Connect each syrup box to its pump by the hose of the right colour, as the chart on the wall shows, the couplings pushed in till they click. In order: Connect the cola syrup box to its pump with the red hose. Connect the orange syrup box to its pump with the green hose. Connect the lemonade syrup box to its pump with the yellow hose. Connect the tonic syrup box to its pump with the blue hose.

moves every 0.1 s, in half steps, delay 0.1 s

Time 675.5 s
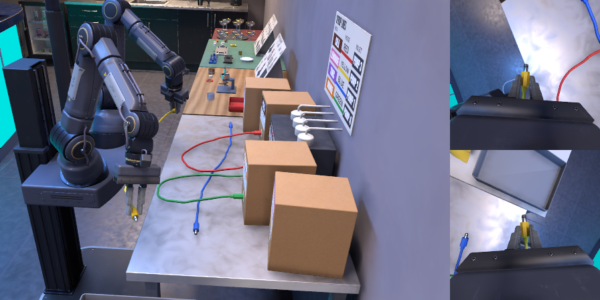C527 R449658463494593463413477456017e414564539 L455659645496593537583524450016e400561654

R500474511510466503500 L501476448489536504500
R509480512509466501500 L508478445488536503500
R514484514509466501500 L516480442489536500500
R527486515511466500500 L531484438488536498500
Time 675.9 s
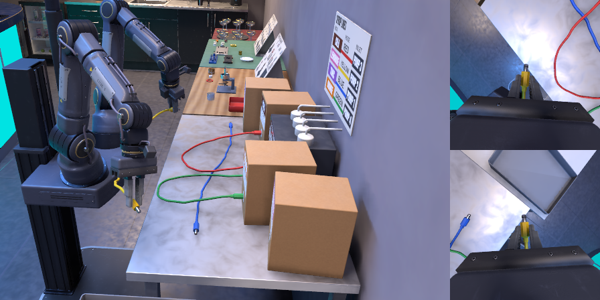C527 R450653466501595469428479434017e402561534 L456653634502595531566522428016e398562656

R540490514511466500500 L546488436487536499500
R558496516510468498500 L565494437489536500500
R571500517510468498500 L579500440488534498500
R582504517510472498500 L590506445490530497500
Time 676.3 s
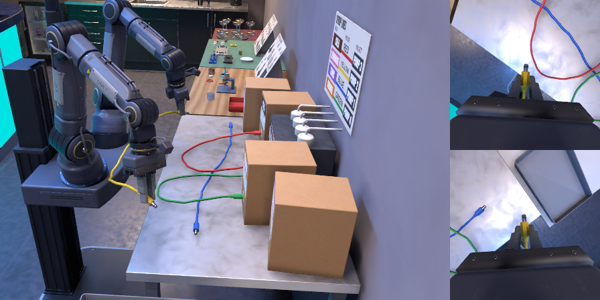C527 R460652469508597477447485417017e399561526 L467652620510597521544515412016e403561650

R586508515507474497500 L595512451492528497500
R592510515507476495500 L599514452492526497500
R594510514507478495500 L597512452492524497500
R590508516506478498500 L597510452492522497500
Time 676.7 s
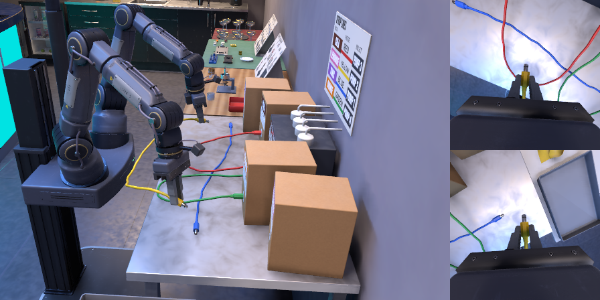C527 R480654471513598485463491408017e413565524 L488654608514598513525509404016e416563638

R588508514506480498500 L598510454492522497500
R588510514505480496500 L601510455492522497500
R589514512507478495500e570544491 L600514458492522497500
R591524511505480491500 L597526461493520492500
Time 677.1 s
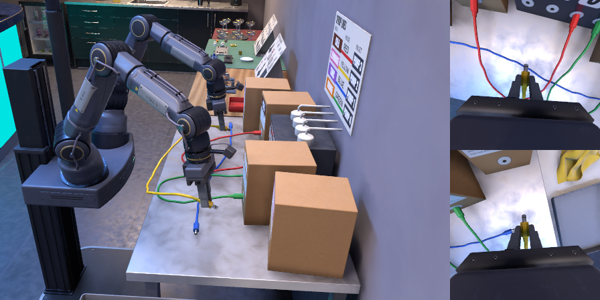C527 R502657473517598493480496402017e432574522 L512657596517598505507503400016e436574627

R587538508504484488500 L592540467495516487500
R582560506501488482500 L587558476496512480500
R572576503501494476500 L578570484499508475500
R556572501500498474500 L561570495499504475500
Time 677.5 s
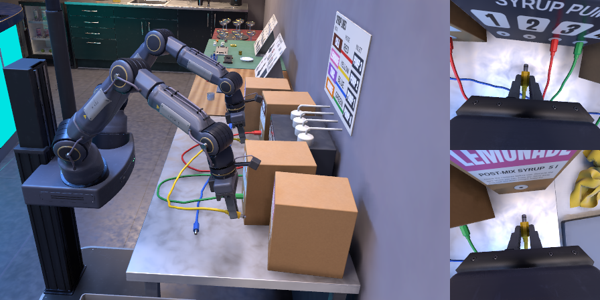C527 R518667474527596496489499401017e440582519 L529667590527596500498500400016e445582623

R545564499499500477500 L546566501499500477500
R532546498499500481500 L529548503500500483500
R521534498499500487500 L518534501499500487500
R508512499 L507516501
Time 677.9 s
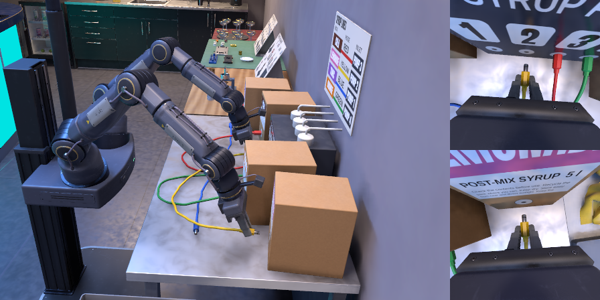C527 R528681473542591496489501401017e446589513 L539681589541591499497500400016e451589618

R501502502499500498500
L500498504
hold
R501496502 L499498503
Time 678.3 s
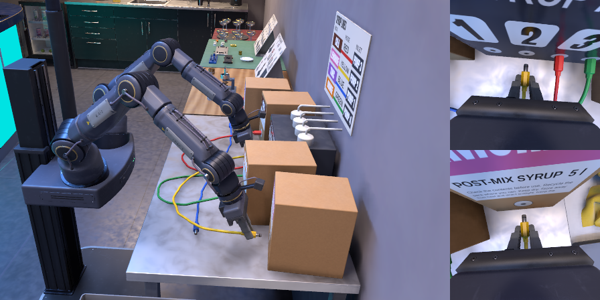C527 R528682473542591496489501401017e446590513 L539681589542591499497500400016e451590618

R508494499 L510496503
R516492498 L521494504
R521494498 L526496505
R520496501 L520496503499500498500
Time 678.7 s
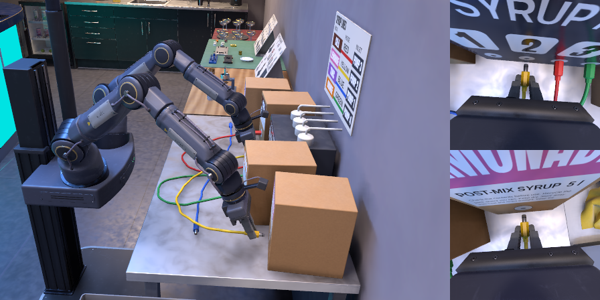C527 R531681473542591496489501401017e447591513 L543681590542591499497500400016e453591618

R521496498 L522496500
R523496497499498498500 L524498501
R525498499 L527498502
R528496500 L529500501
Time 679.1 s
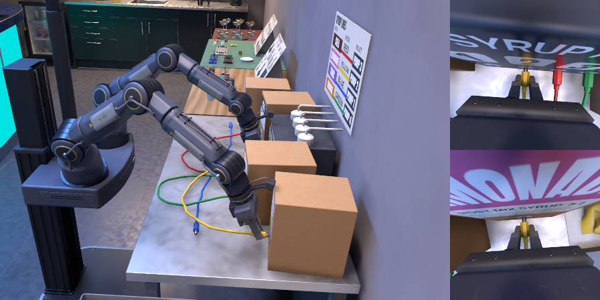C527 R536681472542591497490501401017e450595513 L547681589542591499497500400016e456595618

R523498499 L525500503
hold
R503498501 L507500501
R493498503 L497500503
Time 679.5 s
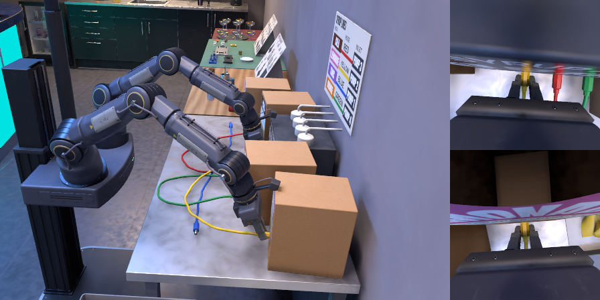C527 R538681472542591497490501401017e452598512 L549681589541591499497500400016e458598618

R491498504
L495500504
L497500503
hold
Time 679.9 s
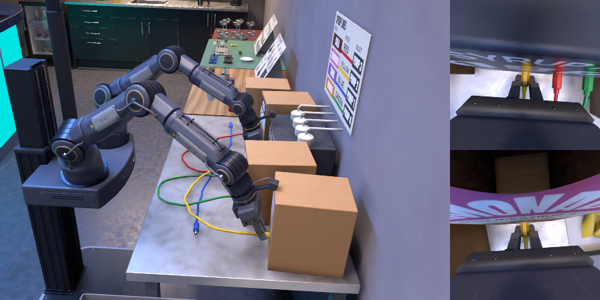C527 R538681472543590496490501401017e451596513 L549681589543590498497500400016e457596618

R493498503501500502524 L497500503500500500524
hold
hold
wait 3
R497494503 L496494501
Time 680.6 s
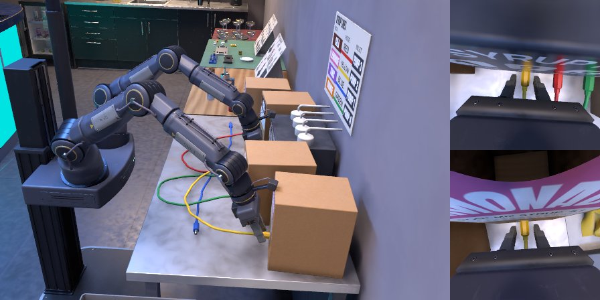C527 R537681472543590496490501401041e451596513 L549681589543590499497500400041e457596618

R488480503 L488480503
R477462503 L478462504500498500500
R464448506500506500500e474460521 L463446515500492500500
R455446512500514500500 L456442530500486500500
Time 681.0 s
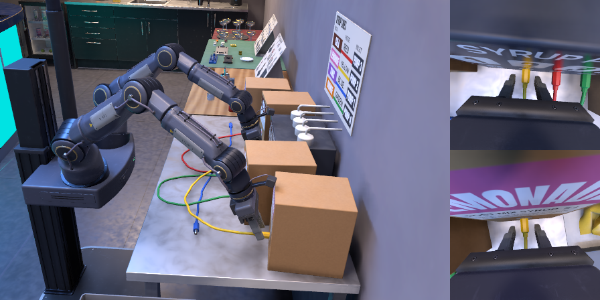C527 R535677472543590496490501401041e448593513 L547677590543590499497500400040e454593619

R456460513500524500500 L457460554500476500500
R460482512500530500500 L463484573500466500500
R465498514498534501500 L467498580500462500500
R465500514498536501500 L469498584500462500500
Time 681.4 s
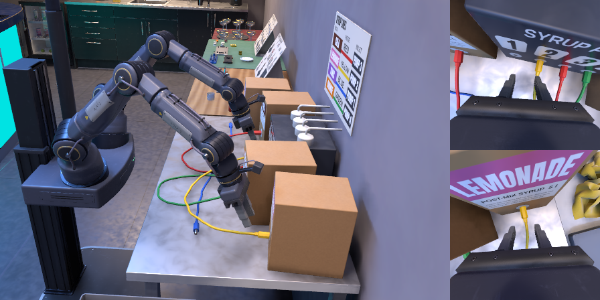C527 R526669474542590490474501403041e442584520 L538669600542590506514500401040e446583621

R464498517500536500500 L467498584501462502500
R464498517500534500500 L466498582501462502500
R465498516500534500500 L465500579500462500500
R465498514500534500500 L467502578500462500500
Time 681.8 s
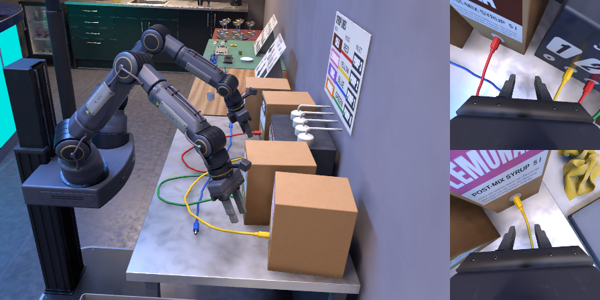C527 R519670478538590479450501413041e441580530 L532669618539591517541500409040e442579623

R465496514500534500500 L467502580502462499500
R465498514499534503500 L467502580502462499500
R465500514499534503500 L467500578500462500500
R463500515500536500500 L467502580501462502500
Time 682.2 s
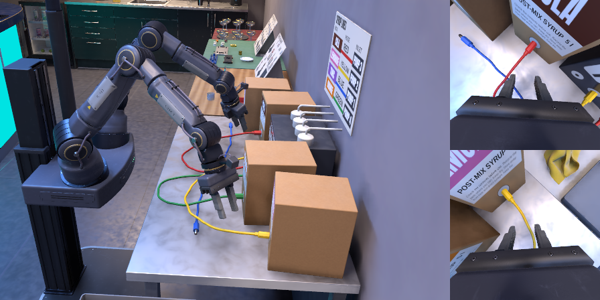C527 R512669481531590470430501429041e440579541 L526670635533590528565500424040e439576623

R461500516500536500500 L467504580500462500500
R461504516500534500500 L470504581500462500500
R463506515500534500500 L474506579500462500500
R462508517500536500500e507524555 L477508578500462500500
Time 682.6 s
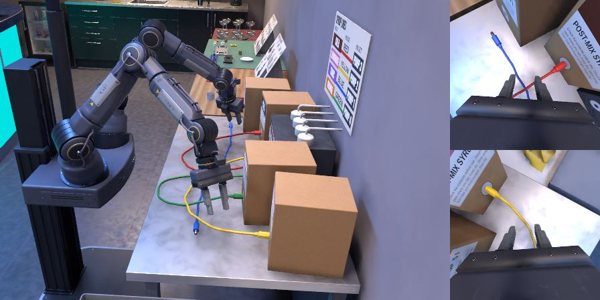C527 R504670484522590463414501449041e440581552 L520671652524590535584500445040e439576626

R464510517500534500500 L481510577500464500500
R464512517500534500500 L484512578501464502500
R463516515500534500500 L487514576500462500500
R463516515498534501500 L491516575502462499500
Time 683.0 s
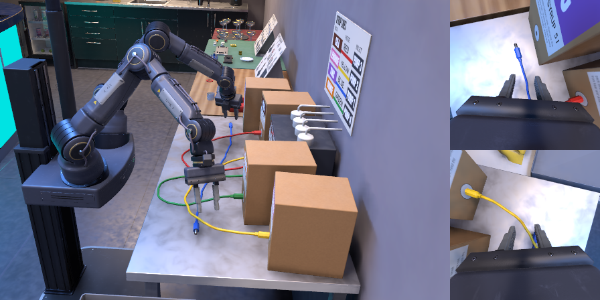C527 R497672487512590459404501473041e441585563 L516673668512591540595500470040e443579629

R467516513500530500500 L493514568502466499500
R470514512500526500500 L494512556500472500500
R477510507501518502500 L495506541500480500500
R485506506501512502500 L495504526500488500500
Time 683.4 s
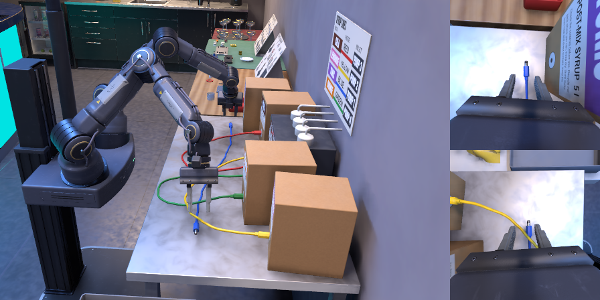C527 R490676491503590457400501495041e442590570 L515676683502591542600500495040e450585633

R494502502500506500500 L498500512500494500500
L497498503
L497498499
R497498499
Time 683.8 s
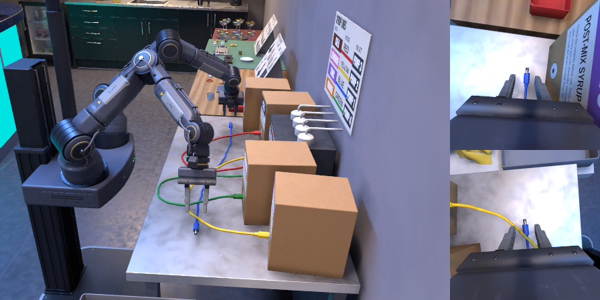C527 R489677491500590457400500501041e443591571 L515677686499591542600500502040e452586634

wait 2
R497500499 L499498498
R497500497
hold
L497498499
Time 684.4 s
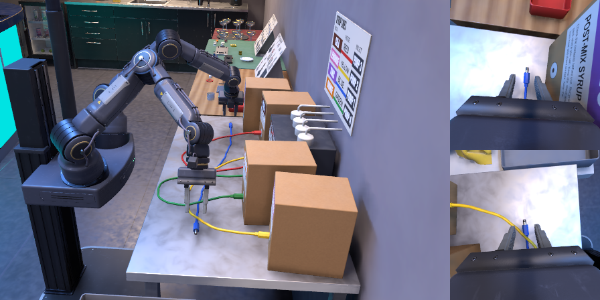C527 R488677491500590457400500501041e443591571 L515677686499591542600500501040e452586634

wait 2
R499502487500500500492 L497506499
R500506474500498500500 L500516500
R502508462500496500500 L500522500500498500500
R503512460500496500500 L498524501
